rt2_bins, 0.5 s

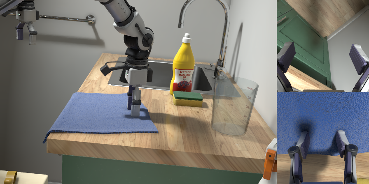R 606 -360 17, 0 0 -100, 51 86 0, 50. L 563 248 107, 0 0 -100, 0 100 0, 96. Camera -123 -1124 412, 66 68 -31, 73 -68 9

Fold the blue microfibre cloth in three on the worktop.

0 144 112 126 128 128 128 123 128 128 128 128 128 128 0
